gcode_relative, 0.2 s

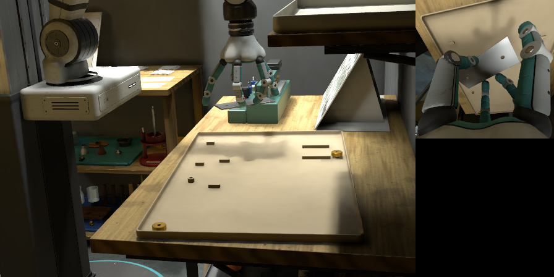R 516 -32 134, 2 -2 -100, 51 -86 2, 47, tips 0 -32 146, 89 -29 145, 17 27 145, -17 26 145, -89 -29 145. Base. Camera 762 -1355 438, -24 93 -29, 97 23 -6

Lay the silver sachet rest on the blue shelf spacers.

G91 G1 X-8.1 Y57.3 Z5.4 A-0.2 B-1.1 C6.7 S32.6
